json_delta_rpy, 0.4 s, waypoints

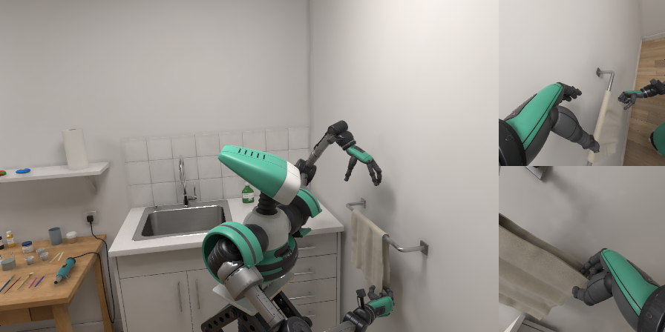R 356 282 888, -43 90 0, 90 43 0, 14, tips 15 26 124, 15 67 125, 6 43 74, -10 41 66, -22 39 60. L 251 350 1287, 0 0 -100, -100 0 0, 96, tips 15 12 123, 21 -106 124, 4 -106 125, -13 -107 122, -28 -104 102. Camera 705 -942 1689, -59 77 -24, 80 60 -5

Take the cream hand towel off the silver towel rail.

{"right": {"position": {"x": -7.1, "y": 8.1, "z": -1.0}, "rotation": {"roll": -0.1, "pitch": 0.0, "yaw": -0.2}, "grip": 0.14, "thumb": {"thumb_x": 0.1, "thumb_y": 0.1, "thumb_z": 0.0}, "index": {"index_x": 0.6, "index_y": 0.2, "index_z": -0.1}, "middle": {"middle_x": -0.4, "middle_y": 0.5, "middle_z": 0.4}, "little": {"little_x": 0.2, "little_y": 0.0, "little_z": 0.1}}, "left": {"position": {"x": 0.2, "y": 0.3, "z": -0.1}}}
